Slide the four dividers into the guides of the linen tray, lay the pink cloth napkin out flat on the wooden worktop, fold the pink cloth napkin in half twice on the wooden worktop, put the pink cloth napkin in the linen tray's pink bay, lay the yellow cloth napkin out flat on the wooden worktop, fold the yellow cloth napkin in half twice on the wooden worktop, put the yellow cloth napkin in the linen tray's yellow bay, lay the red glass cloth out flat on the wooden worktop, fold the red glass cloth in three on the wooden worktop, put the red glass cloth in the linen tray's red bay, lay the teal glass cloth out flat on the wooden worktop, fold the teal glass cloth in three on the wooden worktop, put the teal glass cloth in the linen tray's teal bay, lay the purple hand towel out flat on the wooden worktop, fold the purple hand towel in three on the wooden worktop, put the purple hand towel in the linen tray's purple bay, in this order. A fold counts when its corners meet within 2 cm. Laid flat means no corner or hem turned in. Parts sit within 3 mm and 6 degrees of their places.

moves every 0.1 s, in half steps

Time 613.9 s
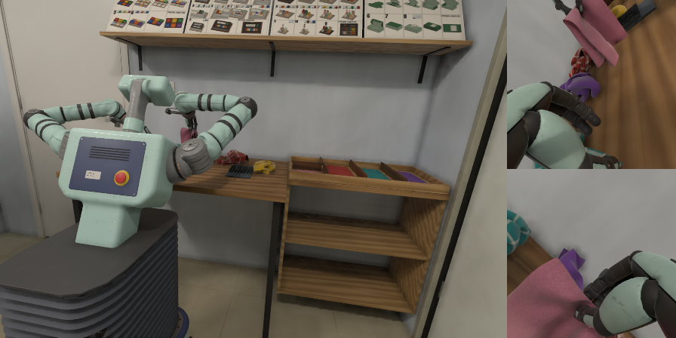C515 R422537566499596527514473595000t514536603i517549604m503548604e490504510 L358553568516598507408517464035t513485604i518437605m503437606e272528515

R512498497503494522500
R512498497503492522500
R511498495503494524500
R512498497503494524500
R512500497503494524500
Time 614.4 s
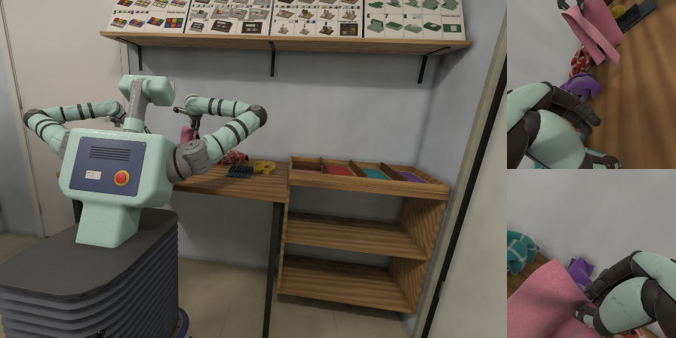C515 R424537566476593529514474596000t514536603i517549604m503548604e500511506 L358553568516599507408517464035t513485604i518437605m503437606e272528515

R511500495503494524500
R509498495503494524500
R510498497503492522500
R510500497503492522500
R510500497502496520500
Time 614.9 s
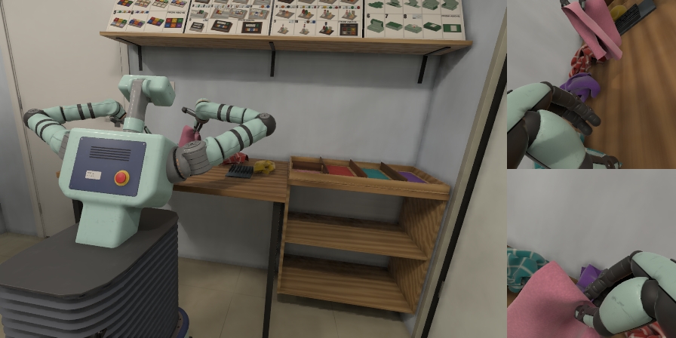C515 R425538565457585529513474596000t514536603i517549604m503548604e509518500 L358553568516599507408517464035t513485604i518437605m503437606e272528515

R508498497502498514500i500489496
R504498498501498506500
hold
hold
R500496498t501514494
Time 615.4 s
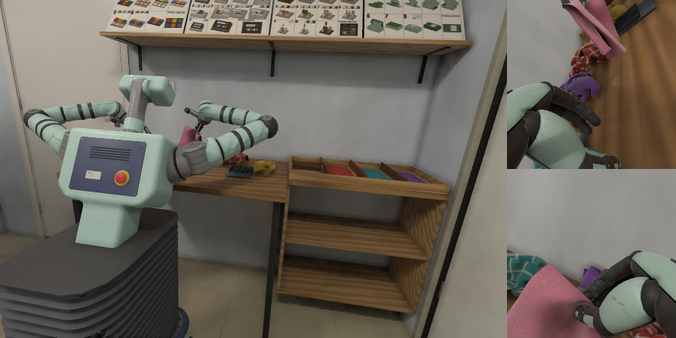C515 R426538565451582529514475596000t514536603i517548605m503548604e511520498 L358553568516599507408517464035t513485604i518437605m503437606e272528515

hold
R500496498
hold
hold
hold
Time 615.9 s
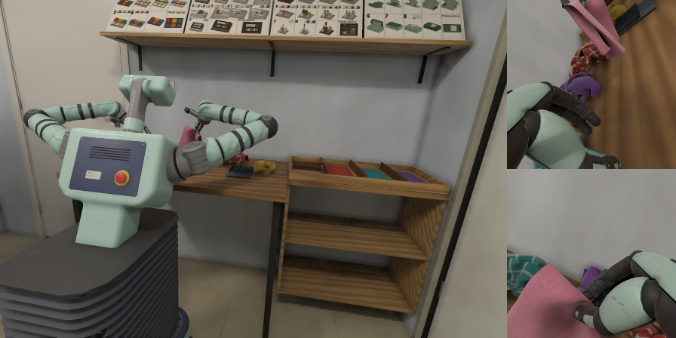C515 R426538565451582529514475596000t514536603i517549605m503548604e511520498 L358553568516599507408517464035t513485604i518437605m503437606e272528515

R502490500
R504484500500500502500
R506476501
R508470503
R509466505
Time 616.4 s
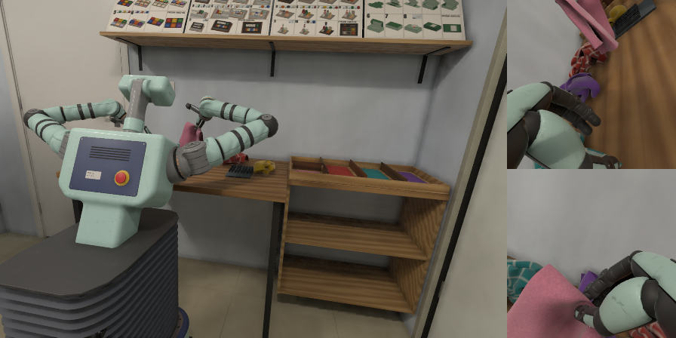C515 R428533567451582529514475596000t514536603i517549605m503548604e511519497 L358553568516599507408517464035t513485604i518437605m503437606e272528515

R506468503
R506474503
R506480501
R504488500
hold
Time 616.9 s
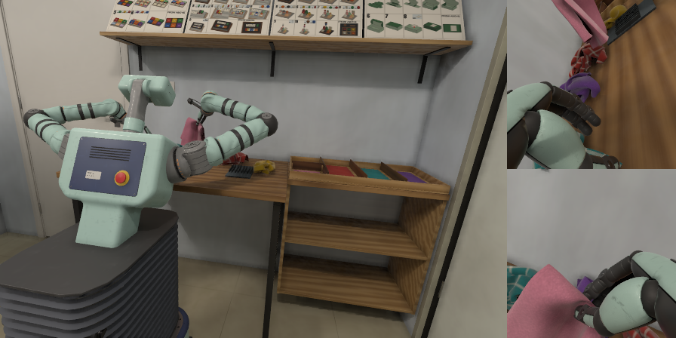C515 R429528568451582529514475596000t514536603i517549605m503548604e510517497 L358553568516599507408517464035t513485604i518437605m503437606e272528515

hold
hold
B500497500
B500491500
B500482500
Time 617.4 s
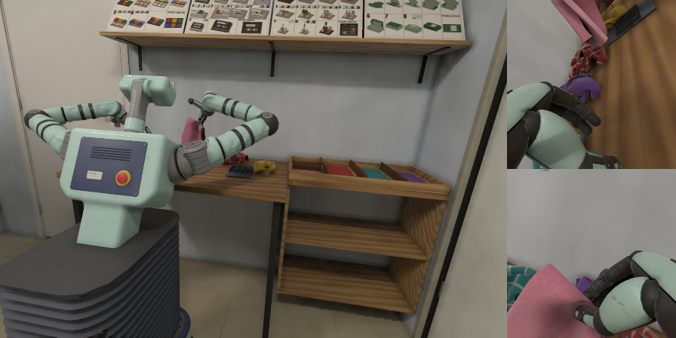C515 R431528567451582529514475596000t514536603i517549605m503548604e512517497 L360554568516598507408518464035t513485604i518437605m503437606e274528514

B500472500
B500464501
B501456501
B501449500
B500444500
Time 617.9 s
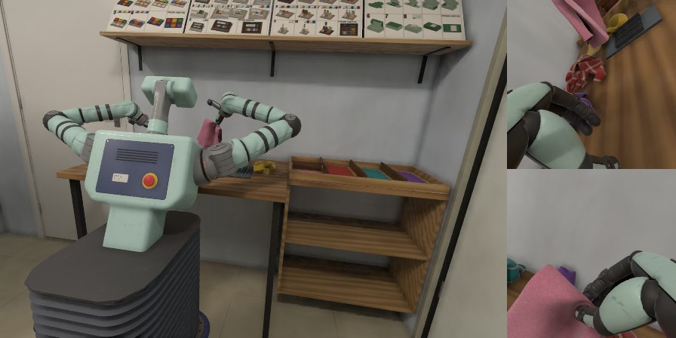C515 R454528564451582529514475596000t514536603i517549605m503548604e533518494 L383554564516598507408517464035t513485604i518437605m503437606e295528511

B500439501
B500435501
B500433500
B501432500
B501432500
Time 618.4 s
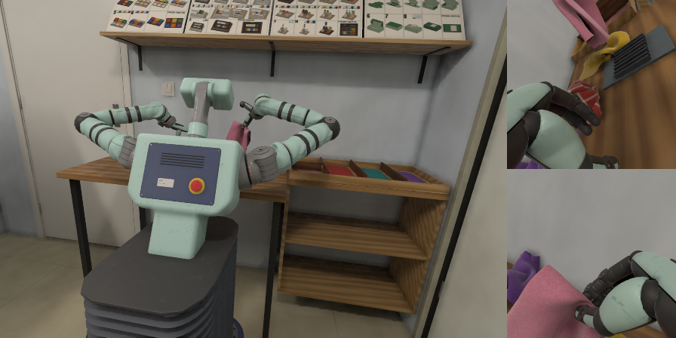C515 R486528559451582529514475596000t514536603i517549605m503548604e568517489 L416553559516599507408517464035t513485604i518437605m503437606e330528506

B500434501
B500437501
B501441500
B501446500
B500453500
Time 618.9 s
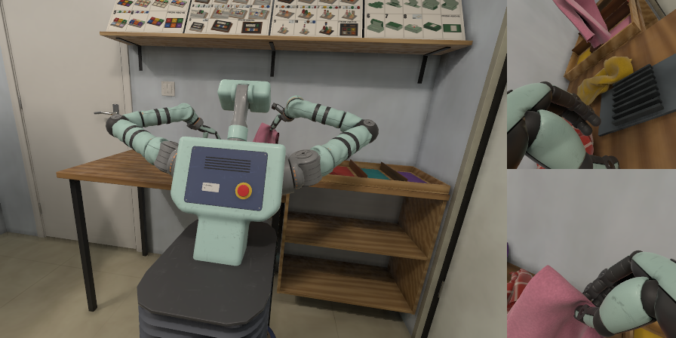C515 R523528554450582529513475596000t514536603i517549605m503548604e602517485 L452553554515599507408517463035t513485604i518437605m503437606e363528501

B500460500
B500468501
B500477501
B500486500
hold
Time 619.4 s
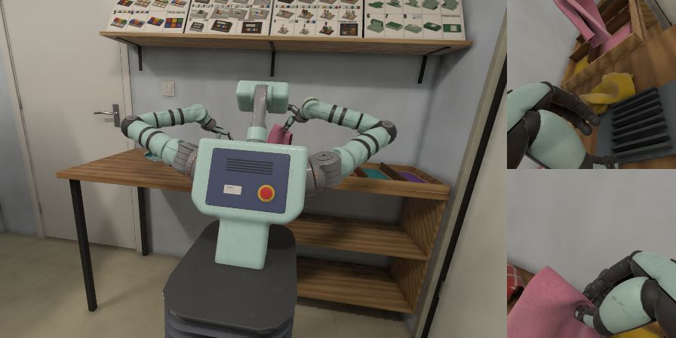C515 R536528552450582529513475596000t514536603i517549605m503548604e617517483 L465553552515599507408517463035t513485604i518437605m503437606e379528498

hold
hold
hold
hold
hold
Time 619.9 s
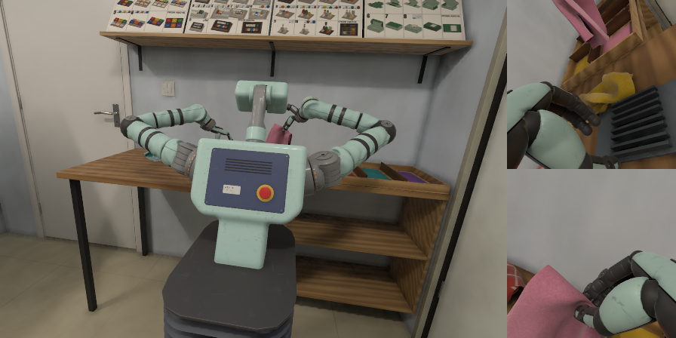C515 R535528553450582529513475596000t514536603i517549605m503548604e617517482 L465553552516599507409517463035t513485604i518437605m503437606e379528499

hold
hold
hold
hold
hold
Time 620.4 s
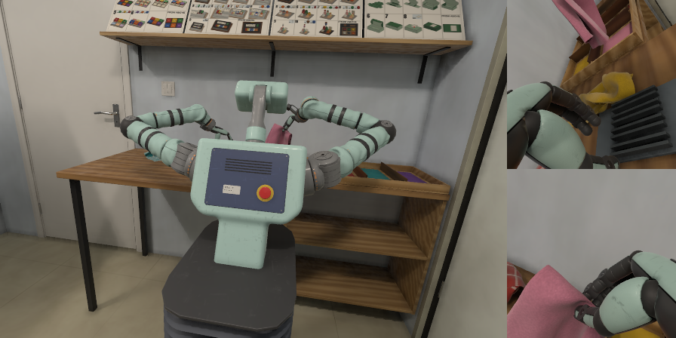C515 R535528553451582529513475596000t514536603i517549605m503548604e617517482 L464553552516599507409517463035t513485604i518437605m503437606e379528499

hold
hold
hold
hold
hold
hold
